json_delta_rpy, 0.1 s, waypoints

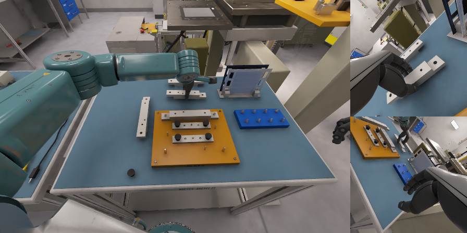R 451 -322 137, 3 3 -100, 71 71 4, 29, tips 15 25 124, 23 68 125, 6 69 125. L 638 126 29, 2 1 -100, -95 -30 -2, 25, tips 15 -27 124, 24 -67 125, 7 -67 125. Base. Head 18 50. Camera 163 24 444, 61 20 -77, 31 -95 0

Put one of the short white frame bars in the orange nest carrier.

{"right": {"position": {"x": -0.6, "y": 0.4, "z": -0.2}, "rotation": {"roll": -0.3, "pitch": 0.2, "yaw": 0.6}, "thumb": {"thumb_x": 0.2, "thumb_y": -0.3, "thumb_z": 0.0}, "index": {"index_x": 0.0, "index_y": -0.5, "index_z": 0.0}, "middle": {"middle_x": 0.0, "middle_y": -0.3, "middle_z": 0.0}}, "left": {"position": {"x": 0.0, "y": -0.1, "z": 9.3}, "rotation": {"roll": 0.1, "pitch": 0.1, "yaw": -0.4}, "grip": 0.11, "thumb": {"thumb_x": 1.5, "thumb_y": -16.5, "thumb_z": -4.6}, "index": {"index_x": -1.1, "index_y": 8.3, "index_z": -2.2}, "middle": {"middle_x": -0.5, "middle_y": 7.3, "middle_z": -2.6}}, "base": {"forward": 0.0, "left": -0.3, "turn_left": 0.0}}
